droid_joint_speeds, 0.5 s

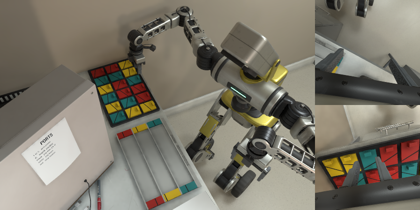R joints 84 120 -85 115 93 -89 14, 202 -536 86, 0 0 -100, 33 94 0, 38. L joints 102 60 -76 130 -69 104 -106, 309 209 197, 0 0 -100, 0 100 0, 110. Torso joints 293. Base. Camera 872 309 1176, -42 -44 -80, -72 69 1

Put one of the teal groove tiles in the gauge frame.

[-0.04, -0.01, -0.15, -0.01, -0.05, 0.18, 0.00, 0.66, 0.00, 0.00, 0.00, 0.00, 0.00, 0.00, 0.00, 0.00, 0.000, 0.000, 0.000, 0.000]
